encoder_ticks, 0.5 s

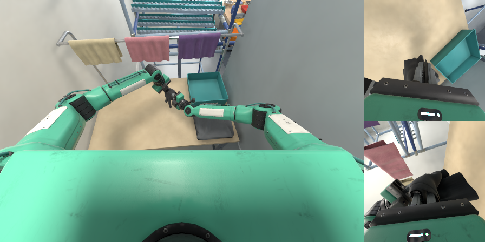R joints 52 18 -98 76 109 32 50, 667 85 265, 73 68 -7, -13 3 -99, 11. L joints 58 27 -74 77 61 -64 -89, 696 101 254, 24 -25 -94, 64 -69 34, 10. Torso joints 929. Base. Head 0 62. Camera 122 1 900, 47 0 -89, 0 -100 0
2641,2258,936,2918,3293,2413,2619,11,2706,2353,1207,2929,2745,1319,1040,10,929,0,0,2048,2047,2754

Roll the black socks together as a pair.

2642,2253,939,2911,3294,2416,2617,8,2704,2354,1205,2934,2745,1319,1039,7,929,0,0,2048,2047,2753
